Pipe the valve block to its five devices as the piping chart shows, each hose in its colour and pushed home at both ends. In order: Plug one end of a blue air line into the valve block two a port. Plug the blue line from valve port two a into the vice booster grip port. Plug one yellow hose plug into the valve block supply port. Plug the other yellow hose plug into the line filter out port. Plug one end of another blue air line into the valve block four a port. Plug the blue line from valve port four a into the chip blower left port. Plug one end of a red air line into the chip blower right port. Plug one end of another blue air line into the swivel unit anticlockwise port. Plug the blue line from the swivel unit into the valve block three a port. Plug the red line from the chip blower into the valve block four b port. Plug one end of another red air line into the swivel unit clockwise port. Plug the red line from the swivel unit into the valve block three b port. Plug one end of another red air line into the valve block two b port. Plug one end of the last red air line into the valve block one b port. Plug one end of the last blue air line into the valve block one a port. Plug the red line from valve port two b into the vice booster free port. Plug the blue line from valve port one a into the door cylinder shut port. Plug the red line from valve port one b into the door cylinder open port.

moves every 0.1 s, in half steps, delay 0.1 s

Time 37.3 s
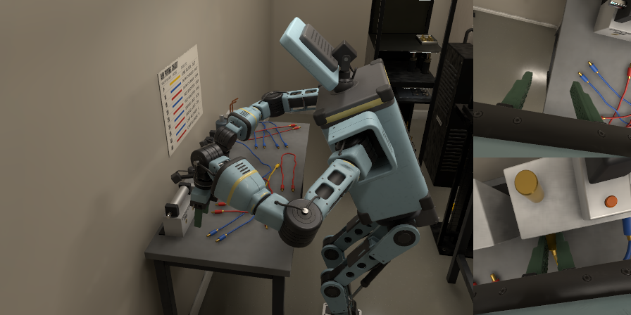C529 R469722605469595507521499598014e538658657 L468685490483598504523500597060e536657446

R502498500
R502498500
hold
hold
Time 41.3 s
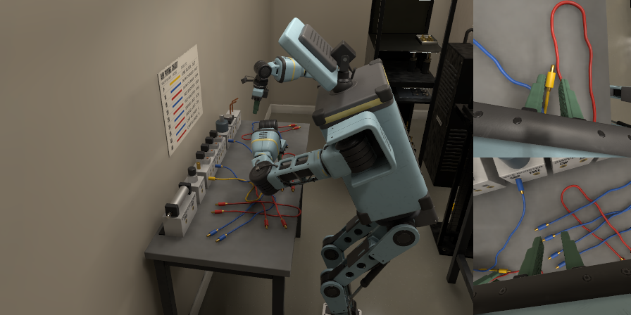C529 R520686703484599504522500598029e604641716 L539720640519591537588501453021e522684544

L498520499
L498516499
L500516498
L500522500
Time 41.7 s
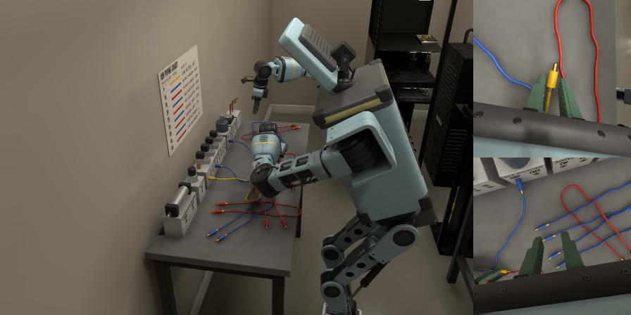C529 R520686703484599504522500598029e604641716 L539724640519591538589501455021e523686543

L500524500
L500520500
L500516500500498500479
hold
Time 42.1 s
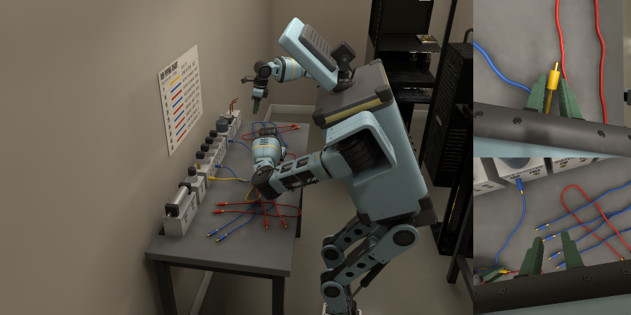C529 R520686703484599504522500598029e604641716 L539729640519591538589500455021e524688543

L502504500500500500500
L503506497
hold
hold
